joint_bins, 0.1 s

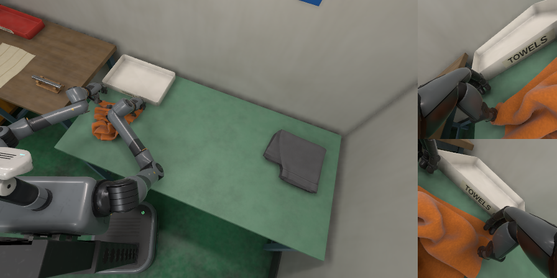R joints 27 15 -29 93 -1 -84 51, 635 -131 19, 0 1 -100, 96 -26 -1, 39, tips 17 19 124, 26 74 125, 6 74 125, -15 74 121. L joints 58 38 -70 78 33 -46 57, 727 79 23, 14 -2 -99, -97 22 -14, 44, tips 17 -17 124, 26 -77 124, 6 -77 125, -15 -77 121. Torso joints 604. Base. Camera -95 -455 1162, 44 -7 -90, -1 -100 8

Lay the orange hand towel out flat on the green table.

128 128 128 128 128 128 128 81 128 129 128 128 127 128 128 127 128 128 127 128 128 128 128 128 128 128 128 120 128 128 128 128 128 128 128 128 128 128 128 128 128 128 128 128
